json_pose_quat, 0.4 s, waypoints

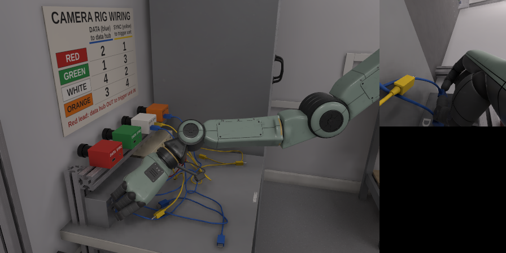R 695 543 43, 64 28 -72, -31 95 9, 4, tips 22 39 129, 24 70 131, 8 54 76, -14 52 68. Camera 197 963 512, 53 -77 -36, -83 -56 0
{"arm": {"position": [0.695, 0.543, 0.043], "rotation": [0.360, -0.127, 0.919, 0.100], "gripper": 0.004, "thumb": [0.022, 0.039, 0.129], "index": [0.024, 0.070, 0.131], "middle": [0.008, 0.054, 0.076], "ring": [-0.014, 0.052, 0.068]}}

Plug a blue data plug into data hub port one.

{"arm": {"position": [0.698, 0.544, 0.042], "rotation": [0.360, -0.122, 0.919, 0.104], "gripper": 0.000, "thumb": [0.023, 0.045, 0.126], "index": [0.025, 0.064, 0.128]}}
